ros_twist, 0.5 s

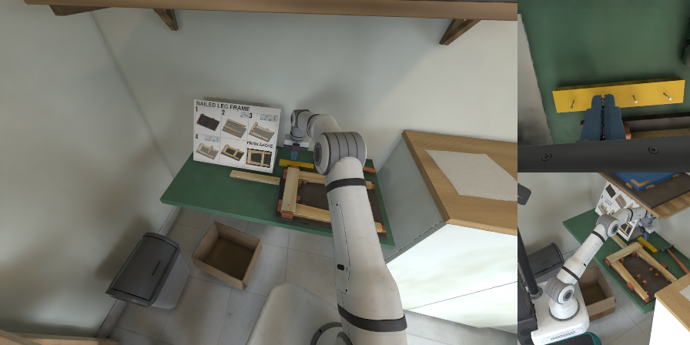R 686 374 872, 6 2 -100, 28 -96 0, 2. Base. Head 29 47. Camera -7 189 1508, 60 33 -73, 49 -87 0

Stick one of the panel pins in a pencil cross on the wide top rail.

twist: {linear: {x: -0.009, y: 0.001, z: -0.006}, angular: {x: -0.09, y: -0.03, z: 0.00}}
gripper: {position: 0.000}
cmd_vel: {linear: {x: 0.000, y: 0.000}, angular: {z: 0.000}}
head: {pan: 0.00, tilt: 0.00}
